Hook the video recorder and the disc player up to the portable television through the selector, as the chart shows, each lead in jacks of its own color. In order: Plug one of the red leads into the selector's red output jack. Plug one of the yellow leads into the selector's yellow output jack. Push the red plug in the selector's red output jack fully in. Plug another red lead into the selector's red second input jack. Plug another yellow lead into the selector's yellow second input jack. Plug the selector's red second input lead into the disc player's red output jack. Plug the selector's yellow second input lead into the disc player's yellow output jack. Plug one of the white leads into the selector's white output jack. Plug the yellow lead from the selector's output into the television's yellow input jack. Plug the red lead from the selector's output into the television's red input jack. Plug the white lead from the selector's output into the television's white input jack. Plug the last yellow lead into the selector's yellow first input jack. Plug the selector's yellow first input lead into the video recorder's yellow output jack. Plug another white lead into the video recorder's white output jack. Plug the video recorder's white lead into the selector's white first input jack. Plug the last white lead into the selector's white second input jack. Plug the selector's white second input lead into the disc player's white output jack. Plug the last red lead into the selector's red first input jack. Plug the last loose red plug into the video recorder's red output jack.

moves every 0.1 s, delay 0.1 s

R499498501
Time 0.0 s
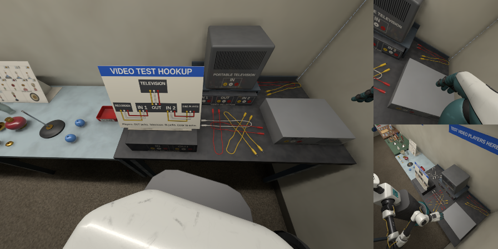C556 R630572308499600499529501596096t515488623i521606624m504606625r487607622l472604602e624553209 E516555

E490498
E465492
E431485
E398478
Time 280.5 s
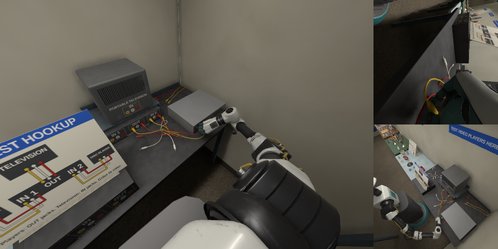C546 R526658386455575549427500432003t515534624i516560626m506544575r490540566l479539560e577603309 E462545

Rt500503499i500497499m500500499r500500499
Rt501507497i501493497m500500497r500500498l500500498
Rt501512495i502488495r500500497
Rt501512496m500500497r500500497l501500497
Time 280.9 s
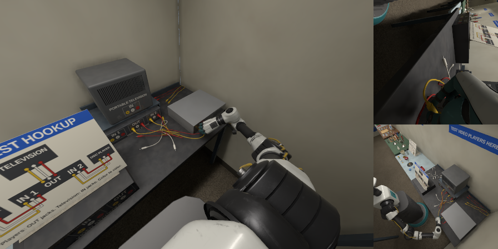C546 R526658386455575549427500432002t515535624i516558626m506544573r490540566l479539559e577603309 E462545

Rt501512496m500500497r500500497
Rm500500497r500500497l501501497
Rm500500497r500500497
Rm500500497r500500497l500500498
Rm500500497r500500497l500500498
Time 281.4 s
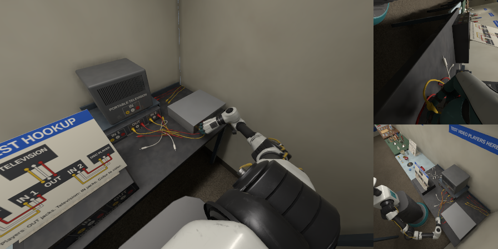C546 R526658386455575549427500432000t515536624i516558625m506544568r491540560l480540555e577603309 E462545

hold
Rm500500497r499501498l500501498
R500497499
R500496500
R500495500m500501498r500501499l500501499
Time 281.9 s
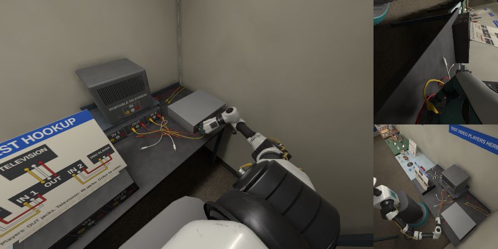C546 R526658386455575549427500432000t515536624i516558625m506544564r490541557l479541552e577602309 E462545

R500495500
R500495500
R500496501t502512496r500502499
R499497501
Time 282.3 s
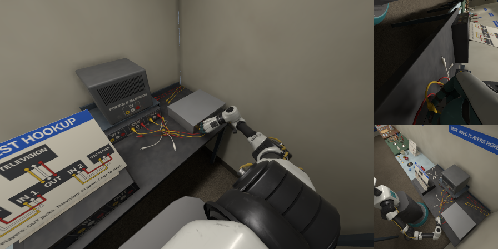C546 R526657387455575548427500432001t515536624i516558625m506545563r490542556l478542551e578602309 E462545

R498497501
hold
R498498501
R498498501
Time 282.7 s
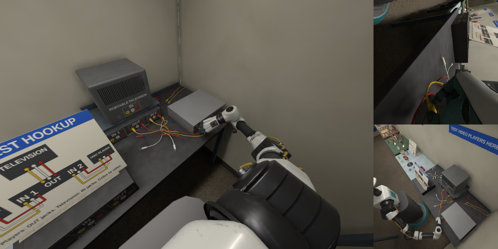C546 R526656387455575548427500432001t515536624i516558625m506545563r490543556l478542551e577602309 E462545

hold
R499498499
hold
hold
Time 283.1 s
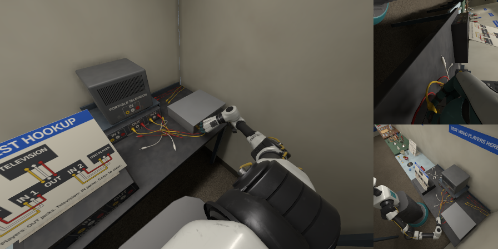C546 R526657387455575548427500432001t515536624i516558625m506545563r490543556l478542551e577602310 E462545

hold
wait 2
R499497500
R498497501t503515495i502485494
R497497502t503516494i502484494
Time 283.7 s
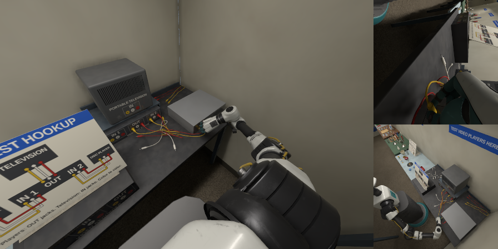C546 R526657387455575548427500432001t515536624i516558625m506545563r490543556l478542551e577602309 E462545

R496497502t503517494
R496498502
R497498503
R496498503
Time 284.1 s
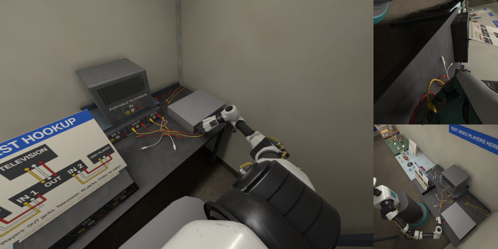C546 R525656388455575548427500432000t516536624i516558625m506545562r490543556l478542551e576602310 E462545

R496497503
hold
R497498502t500516495
hold
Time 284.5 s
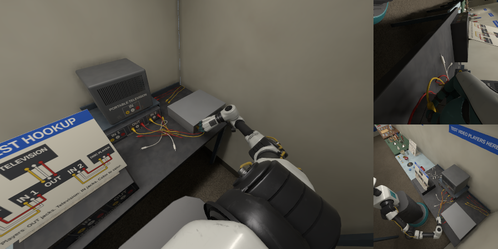C546 R524656389455575548427500431000t517536624i516558625m506545562r490543556l478542551e575602311 E462545

hold
hold
R496499502
R495499502
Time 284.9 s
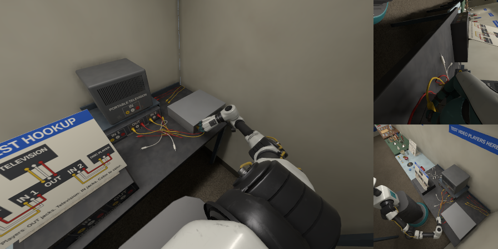C546 R524656389455575548427500431000t517536624i516558625m506545562r490543556l478542551e575602311 E462545

R494499503
hold
R495499504501500500500
hold
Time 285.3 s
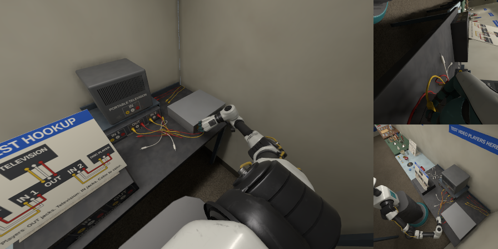C546 R524656389455575548427500432000t518536624i516558625m506545562r490543556l478542551e574603311 E462545

Rt498516494
hold
hold
R498499500
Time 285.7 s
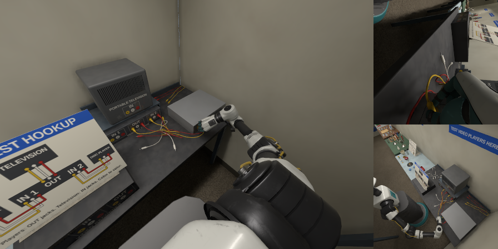C546 R524656389455575548427500431000t517537624i516558625m506545562r490543556l478542551e574603311 E462545

hold
R499499499
R500498498
R501498497
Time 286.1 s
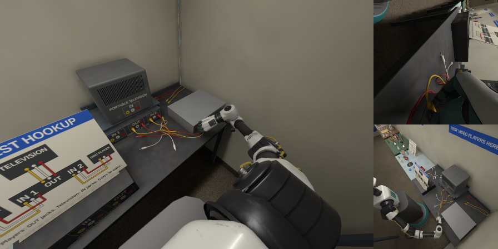C546 R524656389455575549427500431000t517537624i516558625m506545562r490543556l478542551e575603311 E462545

R501498496t499513495i503485494
Rt498507498i502490497
Rt499507498i502491497
Rt499509497i501490497
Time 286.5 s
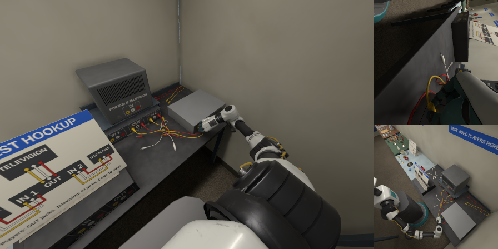C546 R524656388455575549427500432001t515536624i516558625m506545562r490543556l478542551e576602310 E462545

Rt500512496i501488496
Rt501514495i502487495
Rt500507498i501493498
Rt500499500i501500500
Rt500497500i500502500
Rt500496500i499504500
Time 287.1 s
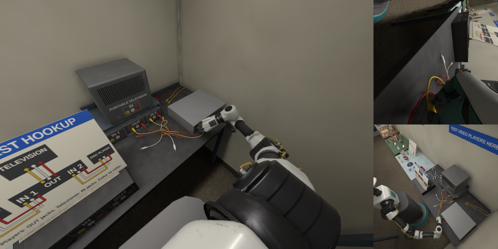C546 R524656388455575549427500432002t514535624i516558626m506545562r490543556l478542551e576602310 E462545

Rt501495500i499506500m500500502r500499502l500499501
R500499499m500497504r500496503l501497503
Rm500499505r500499505l500498505
Rm500498505r500499503l500499503
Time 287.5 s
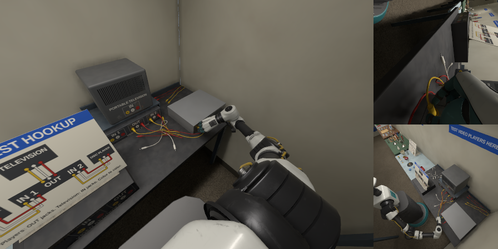C546 R525656388455575549427500432010t515530624i515564626m507544565r490541558l479540552e576602310 E462545

Rm500500507r500500502l500500502
Rr500501504l501500502
Rm500501504r500501504
Rl500500502
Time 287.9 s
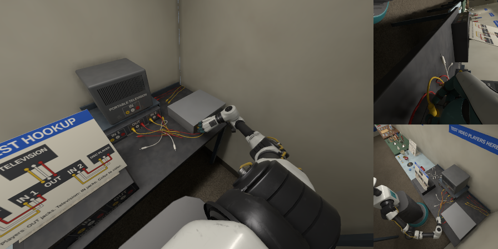C546 R525656388455575549427500432011t515529624i515565626m507543572r490541562l479539556e576602310 E462545

Rr500499501l500500502
R500497499r500499501
R505490496l500500501
R509482493501501500500l500500501
